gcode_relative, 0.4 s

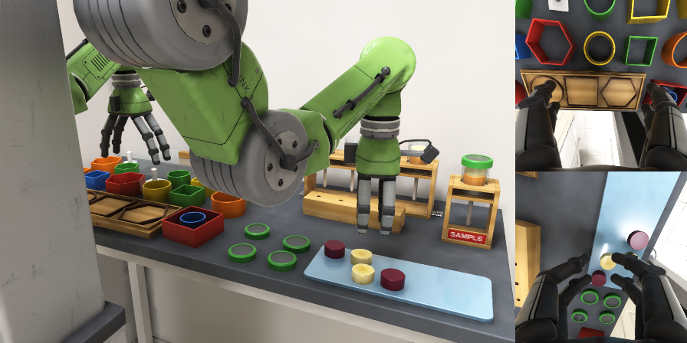R 367 -276 82, 1 0 -100, -97 -25 -1, 30, tips 18 -23 147, 18 23 147, -18 22 147, -18 -23 146. L 393 263 138, 0 0 -100, 0 -100 0, 126, tips 18 74 147, 18 -74 147, -18 -74 147, -18 74 147. Base. Camera -295 -391 387, 85 43 -31, 44 -90 -2

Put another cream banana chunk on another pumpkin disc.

T1 G91 G1 X-3.9 Y-0.5 Z-2.1 A0.0 B-0.2 C0.3 S30.3
T2 G91 G1 X0.1 Y0.2 Z-0.1
